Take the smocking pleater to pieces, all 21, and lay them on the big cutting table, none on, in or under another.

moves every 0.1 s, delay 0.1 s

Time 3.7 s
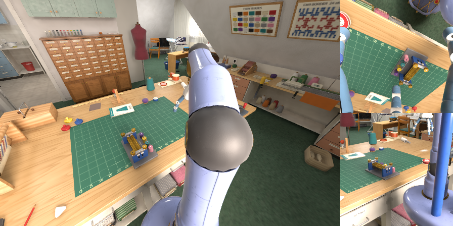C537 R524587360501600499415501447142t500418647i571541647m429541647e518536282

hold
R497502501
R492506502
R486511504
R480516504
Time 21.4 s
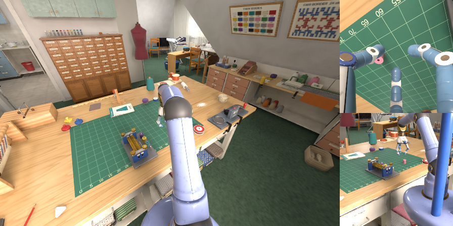C537 R491641408500600499412501548042t500471647i525515646m474515647e506559329

R495495492499519500500
R494495492499519500500
R494495491500519500500
R494496490500519500500
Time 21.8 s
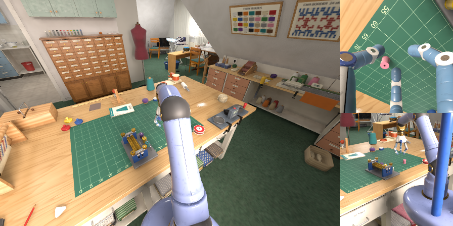C537 R488639404500600499430501571042t500471647i525515646m474515647e504557326

R495496491500519500500
R494497492500519500500
R495497492500519500500
R494498491500519501500
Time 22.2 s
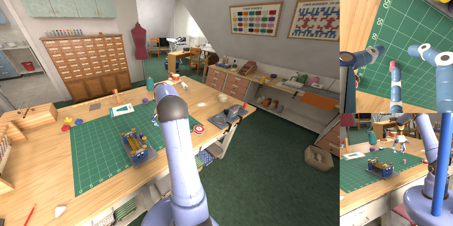C537 R486638401499600499450501587042t500471647i525515646m474515647e502555324

R494498491500519500500
R494498490499519500500
R494499490499520500500
R494500491500519500500
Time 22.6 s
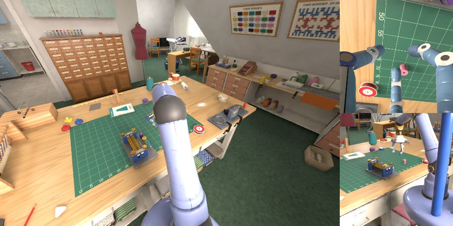C537 R484637397499600499481501598042t500471647i525515646m474515647e500552319

R494500491500519500500
R494500491500519500500
R494499491500519500500
R494499490500519500500
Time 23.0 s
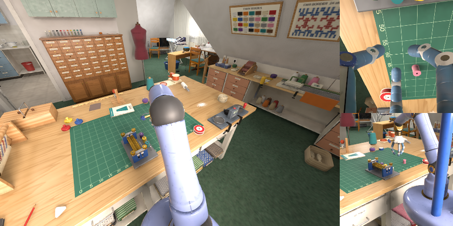C537 R482637394499600500509500600042t500471647i525515646m474515647e498550316

R494499490500519500500
R495500490500519500500
R494500490500519500500
R494500490500519500500
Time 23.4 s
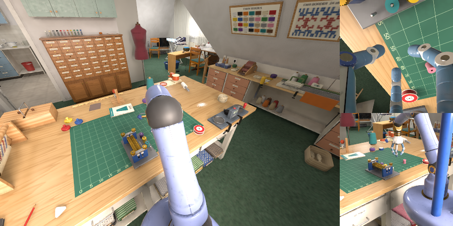C537 R479637389498600500537500593042t500471647i525515646m474515647e496549312

R494500491500519500500
R494500491499519500500
R494499491499519500500
R494499490500519500500
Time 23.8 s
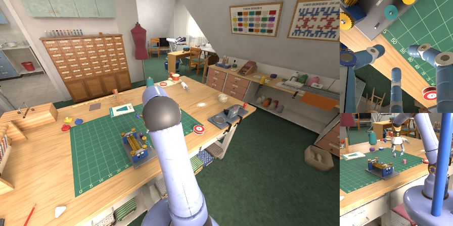C537 R477637386499600500562501578042t500471647i525515646m474515647e495548309

R495500490500519500500
R494500491500519500500
R494500491500519500500
R494499490500520500500
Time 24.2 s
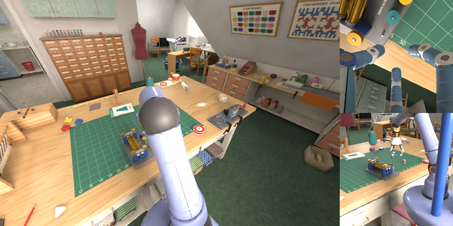C537 R475637381499600501582500558042t500471647i525515646m474515647e494546306

R494499490500520500500
R494500491500519500500
R494500492500519500500
R494500491500519500500
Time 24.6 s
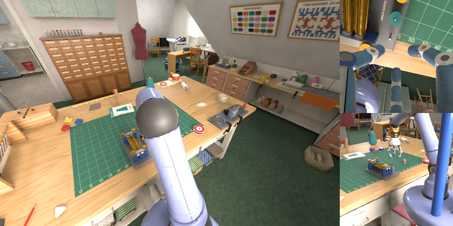C537 R473637377499600502595500531042t500471647i525515646m474515647e493545303

R494500490500519500500
R494500490500519500500
R495500491499519500500
R495500491499519500500
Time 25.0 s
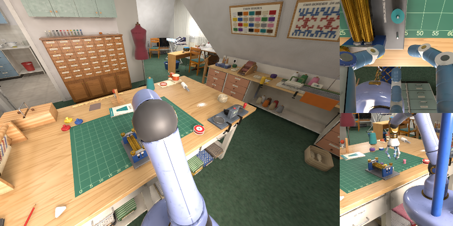C537 R471637373499600501600501503042t500471647i525515646m474515647e492544300

R495500491500519500500
R494499490500519500500
R494499490500519500500
R494499491500519500500
